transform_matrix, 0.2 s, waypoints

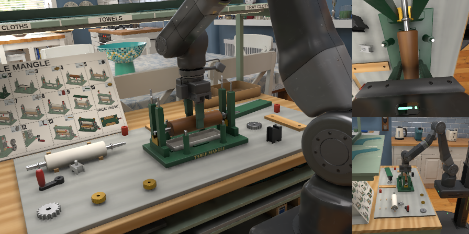R 509 24 871, -1 0 -100, -100 1 1, 43. Base. Camera -240 480 1184, 84 -44 -32, -49 -87 -7
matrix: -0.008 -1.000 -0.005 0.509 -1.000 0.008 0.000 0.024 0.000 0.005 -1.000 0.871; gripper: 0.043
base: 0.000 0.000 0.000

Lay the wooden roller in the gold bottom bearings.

matrix: -0.008 -1.000 -0.005 0.509 -1.000 0.008 -0.001 0.024 0.001 0.005 -1.000 0.870; gripper: 0.033
